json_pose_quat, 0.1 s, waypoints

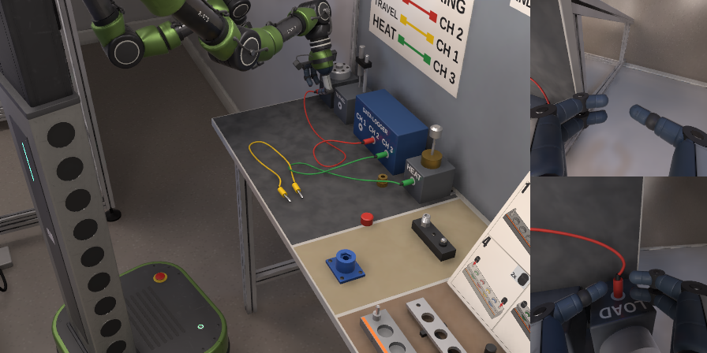R 662 -66 54, 8 23 -97, 17 96 24, 26, tips 0 -22 130, 12 21 130, -12 21 130. L 581 143 72, 22 -29 -93, 18 95 -25, 26, tips 0 22 130, 12 -21 130, -12 -21 131. Base. Camera -423 -1338 989, 46 65 -60, 81 -59 -2
{"right": {"position": [0.662, -0.066, 0.054], "rotation": [0.028, 0.089, 0.988, 0.120], "gripper": 0.026, "thumb": [0.000, -0.022, 0.130], "index": [0.012, 0.021, 0.130], "middle": [-0.012, 0.021, 0.130]}, "left": {"position": [0.581, 0.143, 0.072], "rotation": [0.121, 0.077, 0.980, -0.137], "gripper": 0.026, "thumb": [0.000, 0.022, 0.130], "index": [0.012, -0.021, 0.130], "middle": [-0.012, -0.021, 0.131]}, "base": [0.000, 0.000, 0.000]}

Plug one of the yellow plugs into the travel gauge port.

{"right": {"position": [0.638, -0.078, 0.076], "rotation": [0.025, 0.089, 0.988, 0.120], "thumb": [0.000, -0.023, 0.129]}, "left": {"position": [0.581, 0.144, 0.072], "rotation": [0.121, 0.073, 0.980, -0.140]}}
